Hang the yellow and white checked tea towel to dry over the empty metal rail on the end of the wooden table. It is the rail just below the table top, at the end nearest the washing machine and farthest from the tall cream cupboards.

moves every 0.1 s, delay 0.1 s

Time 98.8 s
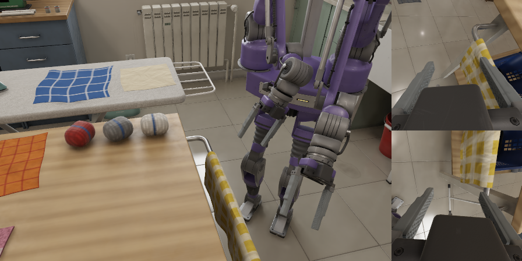C536 R547648442455588483412453490080e568520512 L564648364461561431411455510080e613534456

hold
hold
hold
hold
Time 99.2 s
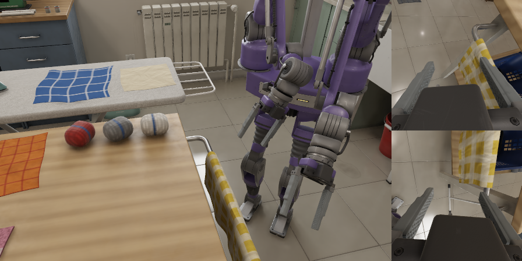C536 R547648442455588483412453490080e568520512 L564648364461561431411455510080e613534456

hold
hold
hold
hold
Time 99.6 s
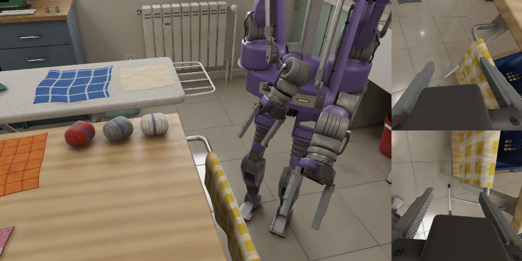C536 R547648442455588483412453490080e568520512 L564648364461561431411455510080e613534456

hold
hold
hold
hold
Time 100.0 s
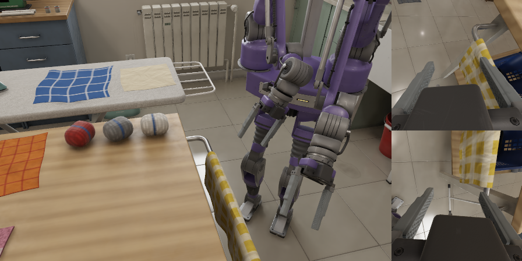C536 R547648442455588483412453490080e568520512 L564648364461561431411455510080e613534456

done
